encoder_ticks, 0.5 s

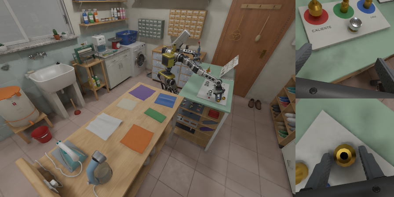R joints 95 113 -111 40 -93 58 37, -7 -862 883, -10 -39 -91, -97 25 0, 48. L joints 84 5 -92 56 -49 54 116, 519 -142 952, -11 -77 -63, -99 14 0, 110. Torso joints 392. Base. Camera -1332 -1322 1797, 44 64 -63, 83 -56 1
3127,3333,782,2508,994,2704,2466,48,2999,2104,1005,2680,1486,2666,3363,110,392,0,0,2048

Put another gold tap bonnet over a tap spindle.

3145,3326,756,2494,1003,2694,2460,51,2999,2104,1005,2680,1486,2666,3363,110,392,0,0,2048
